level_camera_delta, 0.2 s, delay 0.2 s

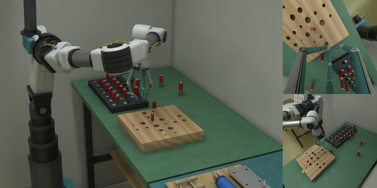R -4 837 1874, -2 100 0, -73 -2 68, 21, tips 0 -17 199, 15 8 199, -15 8 199. Base. Camera 1819, 0 40 92, 100 0 0

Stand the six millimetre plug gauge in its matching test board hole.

R441501601501500500499t500500500i500500500m500500500 B500500500
